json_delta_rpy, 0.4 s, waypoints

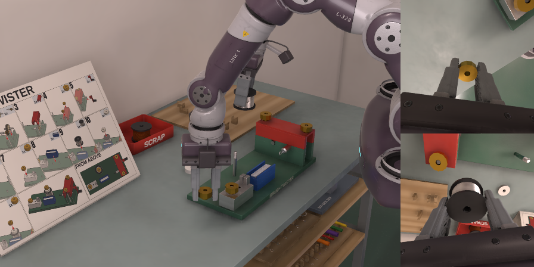R 441 -210 171, 14 -2 -99, 4 100 -1, 55. L 448 171 108, 0 1 -100, -96 -28 0, 28. Base. Camera 194 1313 790, 21 -88 -43, -97 -23 2

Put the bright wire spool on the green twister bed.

{"right": {"position": {"x": -5.8, "y": 111.7, "z": -12.5}, "rotation": {"roll": 0.6, "pitch": 0.2, "yaw": 15.9}, "grip": 0.48}, "left": {"position": {"x": -0.1, "y": 0.5, "z": 0.2}, "rotation": {"roll": -0.1, "pitch": 0.0, "yaw": 0.0}, "grip": 0.20}}
